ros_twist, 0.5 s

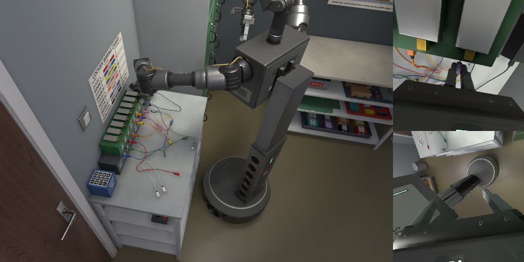R 317 -140 480, -34 44 -83, 59 -59 -55, 110. L 547 410 138, 3 2 -100, 60 -80 0, 11. Base. Camera -506 1051 1348, 44 -46 -77, -68 -73 5

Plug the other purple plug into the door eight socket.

right_twist: {linear: {x: 0.000, y: 0.000, z: 0.000}, angular: {x: 0.00, y: 0.00, z: 0.00}}
right_gripper: {position: 0.110}
left_twist: {linear: {x: 0.033, y: 0.024, z: 0.003}, angular: {x: 0.00, y: 0.00, z: 0.00}}
left_gripper: {position: 0.000}
cmd_vel: {linear: {x: 0.000, y: 0.000}, angular: {z: 0.000}}
